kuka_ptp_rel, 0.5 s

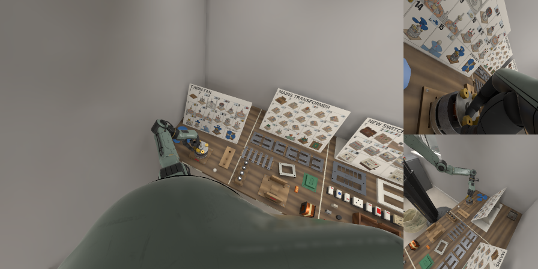R joints -4 28 49 -47 -98 80, 571 -124 103, -41 -19 -89, 15 -98 14, 5, tips 17 38 148, 21 71 150, 8 53 79, -13 51 70. Torso joints 834. Base. Head -17 57. Camera 96 -21 1001, 52 -16 -84, -30 -95 0

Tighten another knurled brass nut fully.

PTP_REL {A1 -1.44, A2 -8.13, A3 12.95, A4 -3.52, A5 6.51, A6 -12.53}
GRIP(0.0)
SET_thumb({thumb_x -1.1, thumb_y -2.4, thumb_z 1.0})
SET_index({index_x -0.5, index_y 2.6, index_z 1.0})
SET_middle({middle_x 0.0, middle_y 0.1, middle_z -1.2})
